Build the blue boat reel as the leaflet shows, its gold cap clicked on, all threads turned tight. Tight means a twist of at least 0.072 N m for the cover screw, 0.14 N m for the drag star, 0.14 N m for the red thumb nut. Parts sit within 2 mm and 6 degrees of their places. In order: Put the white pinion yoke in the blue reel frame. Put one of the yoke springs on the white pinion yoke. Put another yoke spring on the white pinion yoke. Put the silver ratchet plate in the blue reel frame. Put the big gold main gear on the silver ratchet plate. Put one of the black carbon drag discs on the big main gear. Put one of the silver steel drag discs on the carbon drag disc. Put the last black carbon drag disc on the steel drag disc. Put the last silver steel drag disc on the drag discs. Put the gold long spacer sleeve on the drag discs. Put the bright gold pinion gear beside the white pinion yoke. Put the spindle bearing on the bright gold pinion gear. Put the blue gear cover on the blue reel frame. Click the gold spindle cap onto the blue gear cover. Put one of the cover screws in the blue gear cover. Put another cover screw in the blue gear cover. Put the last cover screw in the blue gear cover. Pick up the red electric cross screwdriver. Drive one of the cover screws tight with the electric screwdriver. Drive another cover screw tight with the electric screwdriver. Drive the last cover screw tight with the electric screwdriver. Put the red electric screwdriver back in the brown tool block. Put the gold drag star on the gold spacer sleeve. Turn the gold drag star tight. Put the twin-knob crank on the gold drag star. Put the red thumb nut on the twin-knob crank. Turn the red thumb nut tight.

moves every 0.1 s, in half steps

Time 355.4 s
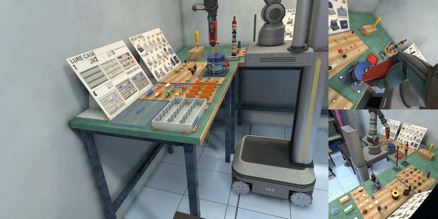C524 R567534582501600502544498590036t511513604i517561605m505562606e626460578

hold
R499504503
hold
hold
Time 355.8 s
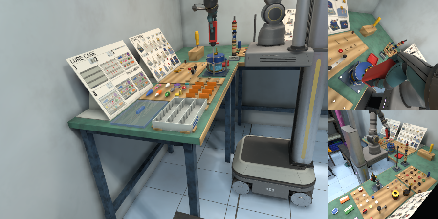C524 R567534582501600502544498590036t511513604i517561605m505562606e626460578

hold
hold
R501506502
hold
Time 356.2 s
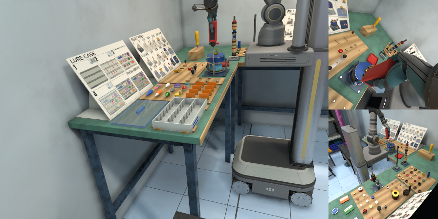C524 R567534582501600502544498590036t511513604i517561605m505562606e626460578

hold
hold
R498504501t506538486m499486496
hold
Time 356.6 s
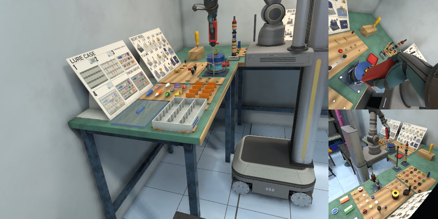C524 R567534582501600502544498590036t511513604i516561605m504562606e626460578

hold
hold
hold
hold
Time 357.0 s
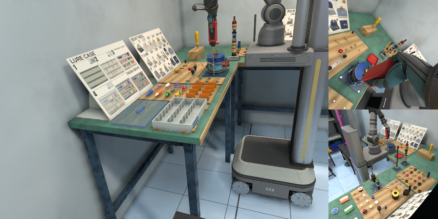C524 R567534582501600502544498590036t513513604i516561605m503562606e626460578

R499506503
hold
hold
Rt503538486
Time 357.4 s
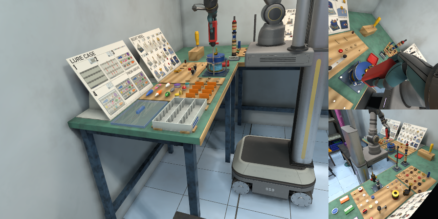C524 R567534582501600502544498590036t513513604i516561605m503562606e626460578

hold
hold
hold
hold
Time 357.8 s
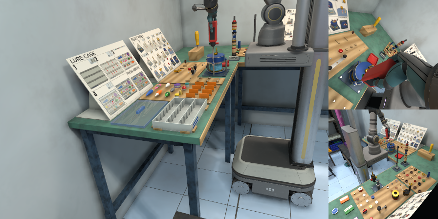C524 R567534582501600502544498590036t512513604i516561605m503562606e626460579

hold
hold
Rt502538486
hold
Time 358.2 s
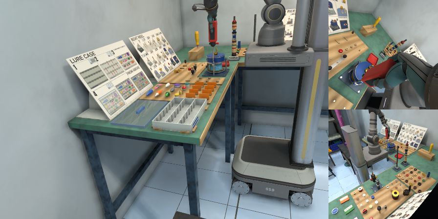C524 R567534583501600502544498590036t511513604i516561605m503562606e626460579

hold
hold
R500504500
hold
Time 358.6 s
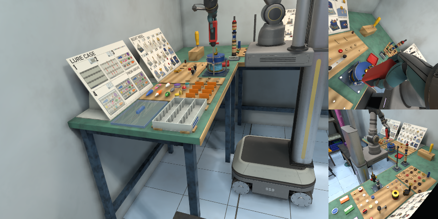C524 R567534583501600502544498590036t510513604i516561605m503562606e626460579

hold
R499506503
R499506503
hold
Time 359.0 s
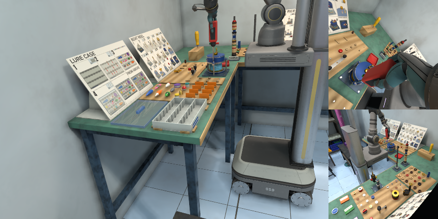C524 R567534582501600502544498590036t510513604i516561605m503562606e626460578

hold
R498502501
R498488501
R498474501
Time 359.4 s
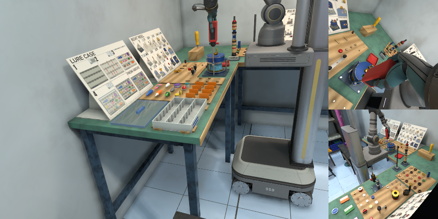C524 R567533582501600502544498590036t510513604i516561605m503563606e626460578

R499472503
hold
hold
hold
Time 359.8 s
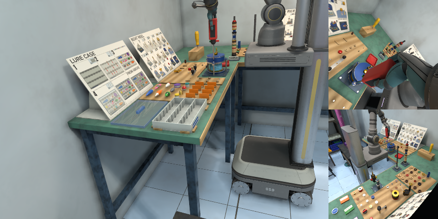C524 R567530583501600502544498590036t510513604i516561605m503563606e627460578

hold
R498504501
R496510501
R496512501
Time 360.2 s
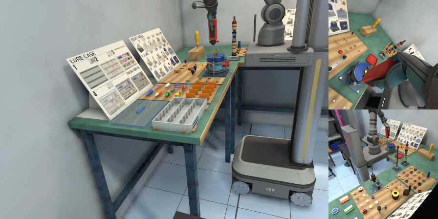C524 R567531582501600502544498590036t510513604i516561605m503563606e627460578

R498512501
R501510502
R501508502
hold
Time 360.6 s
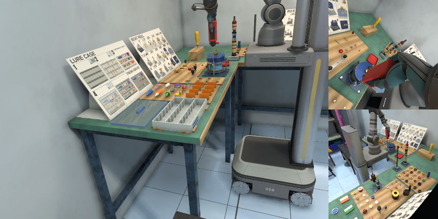C524 R567533582501600502544498590036t510513604i516561605m503563606e626460578

R499502503
hold
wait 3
R501500502
R501504502t506538486
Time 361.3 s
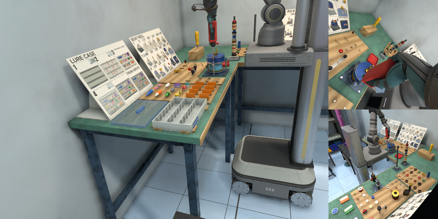C524 R567534582501600502544498590036t510513604i516561605m503563606e626461579

R501506502
R501508502
R501508502
hold
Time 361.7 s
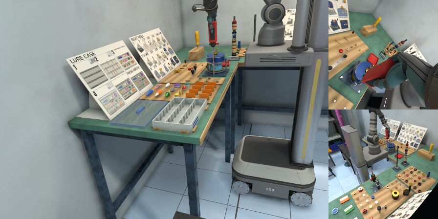C524 R567534582501600502544498590036t510513604i516561605m503562606e626460579

R498506501
hold
R498504501
hold
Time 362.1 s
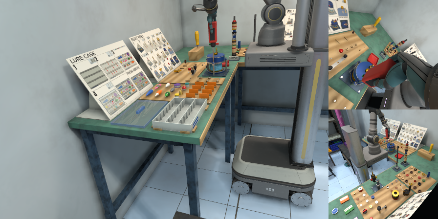C524 R567535582501600502544498590036t511513604i516561605m503562606e625461579

hold
R499504503
R499504503499502498500
hold
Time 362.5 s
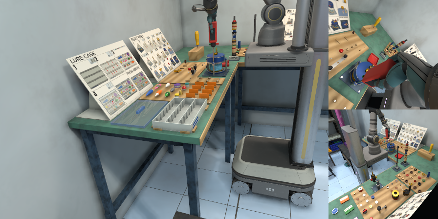C524 R567535582501600502544498590036t508513604i516561605m503563606e625461579

hold
R501506502
hold
R501504502t514537487m499483495
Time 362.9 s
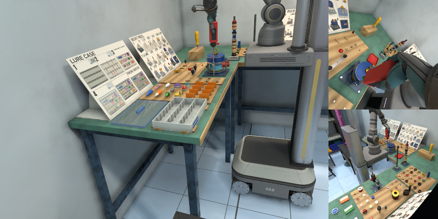C524 R567534583501600502544498590036t504514603i517560605m504564606e625461579

Rt511537488m500484495
R498504501
Rt506538487
hold
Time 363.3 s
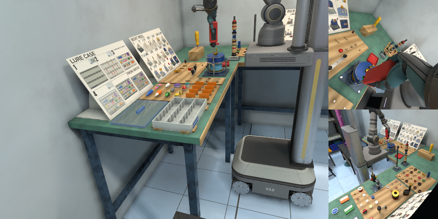C524 R567535583501600502544498590035t502514603i517560605m504564606e625461579

hold
hold
R498504501500500500500
hold
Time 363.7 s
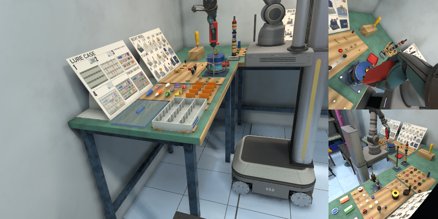C524 R567535583501600502544498590035t502514603i517560605m504564606e625461579

hold
R501504502
hold
hold
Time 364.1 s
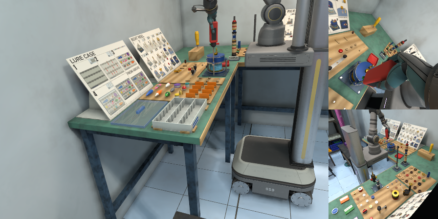C524 R567535582501600502544497590035t502514603i517560605m504564606e625461579

hold
hold
R500506500
R500506500
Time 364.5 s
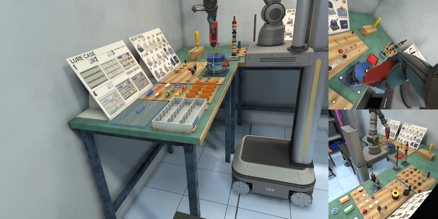C524 R567535583501600502544497590035t502514603i517560605m504564606e625461579

hold
hold
hold
hold
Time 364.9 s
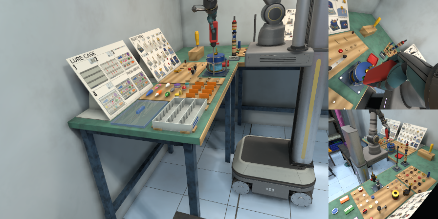C524 R567535583501600503544497590035t502514603i517560605m504564606e625461579

R498504501
hold
hold
R500504500
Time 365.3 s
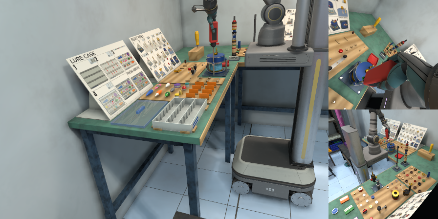C524 R567535583501600503544497590035t500514603i517559605m505564606e625461579

hold
Rt514537488
hold
hold
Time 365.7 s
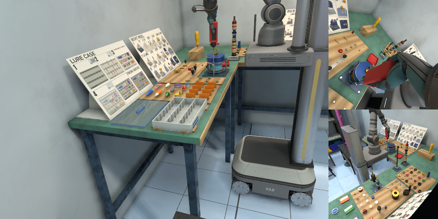C524 R567535582501600502544497590035t502514603i517560605m504564606e625461579

hold
hold
hold
hold
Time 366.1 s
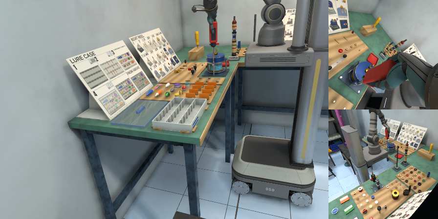C524 R567535582501600502544497590036t504513604i517560605m504564606e625461579

hold
hold
hold
hold
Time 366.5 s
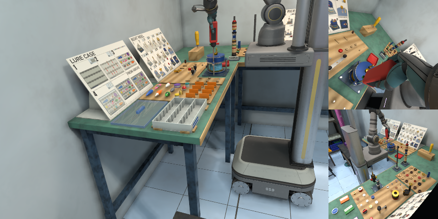C524 R567535582501600502544497590036t505513604i517560605m504563606e625461579

R499504503
hold
hold
hold
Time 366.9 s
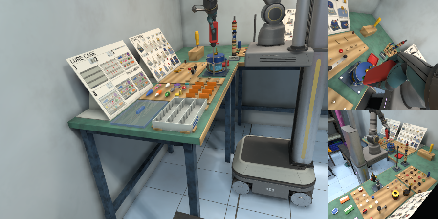C524 R567535582501600503544497590035t502514603i517559605m505564606e625461579

R502474503
R507444507
R530420523
R563416542
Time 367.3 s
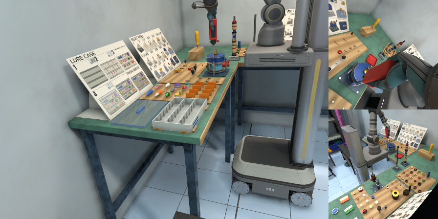C524 R568529583501600502544498590036t507513604i517560605m504563606e629460578

R592450561497502499500
R605484569
R596510563
R578524551t506538487
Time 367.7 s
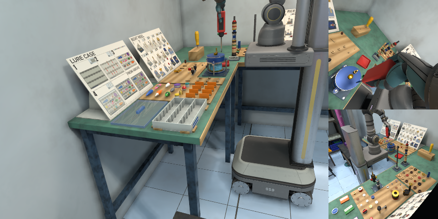C524 R582524592501600501545499589036t508513604i516560605m504563606e647458574

R549520532
hold
R510504508
Rt505538487
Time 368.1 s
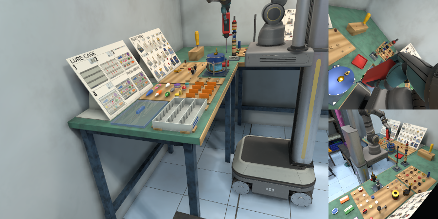C524 R588527596501600501545499589036t507513604i516560605m504563606e652458573

hold
hold
R496506505
R496512508502500499500
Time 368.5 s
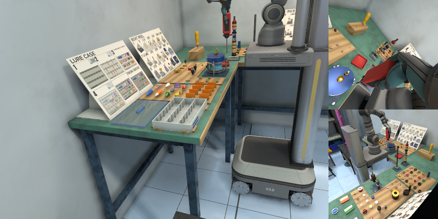C524 R588527596501600501545499589036t505513604i516560605m504563606e652458573

R494518509
R497520507
R498520504
R499520503
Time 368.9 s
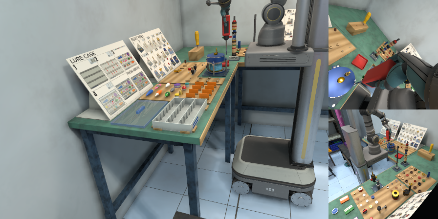C524 R588530597502600502545498589036t505513604i516560605m504563606e650458573

R499516503t506538487
R499512503
R499510503
R501508502
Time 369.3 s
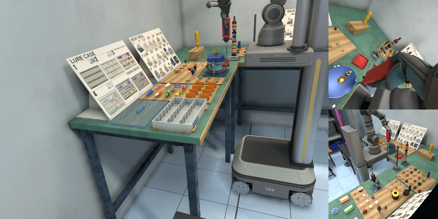C524 R588533597502600502545498589035t504514603i516560605m504563606e649458574

hold
R500502500
hold
R498502501
hold
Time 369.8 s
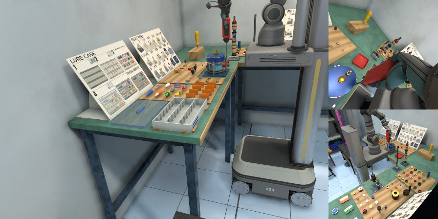C524 R588533597502600502545498589035t503514603i516560605m504563606e649458574

hold
hold
R499504503
hold
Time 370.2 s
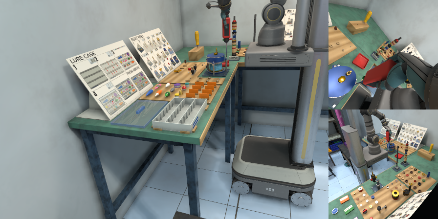C524 R588533597502600502545498589035t502514603i516560605m504564606e649458574

hold
hold
hold
R501506502
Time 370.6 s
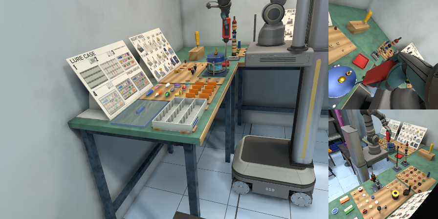C524 R588533597502600502545498589035t502514603i516560605m504564606e649458574

R501504502500500500500
Rt510537488
R498504501
hold
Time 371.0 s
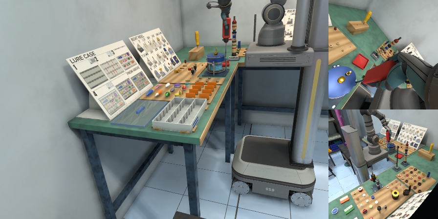C524 R588533597502600502545497589035t503514603i516560605m504564606e649458574

hold
R498506501
hold
R498504501
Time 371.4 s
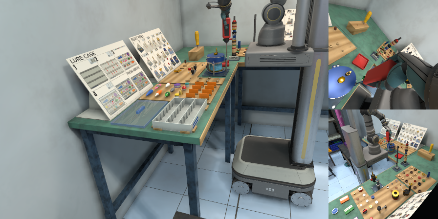C524 R588533597502600502545497589035t502514603i516560605m504564606e649458574

hold
hold
Rt511537488
hold
